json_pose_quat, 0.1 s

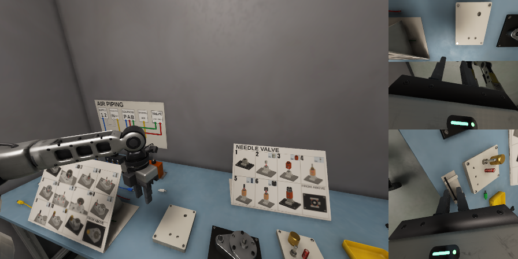R 365 -157 77, 46 12 -88, 88 4 47, 17. L 328 357 213, 0 0 -100, 0 -100 0, 35. Base. Camera 121 46 563, 82 47 -33, 49 -87 0
{"right": {"position": [0.365, -0.157, 0.077], "rotation": [0.132, 0.663, 0.708, 0.207], "gripper": 0.017}, "left": {"position": [0.328, 0.357, 0.213], "rotation": [0.002, 1.000, 0.000, 0.001], "gripper": 0.035}, "base": [0.000, 0.000, 0.000]}

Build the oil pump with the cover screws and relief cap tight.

{"right": {"position": [0.362, -0.167, 0.058], "rotation": [0.156, 0.597, 0.760, 0.206]}}
